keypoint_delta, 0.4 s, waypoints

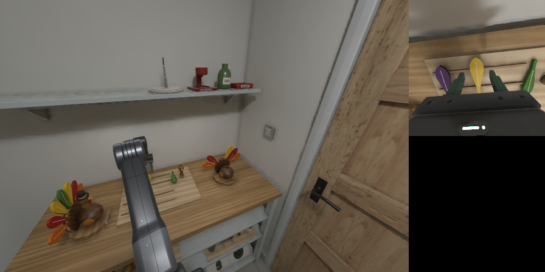R -405 630 768, 0 100 0, 93 0 36, 58. Base. Camera 1569, 0 42 91, 100 0 0

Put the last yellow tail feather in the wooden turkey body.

R501553498 B500500500
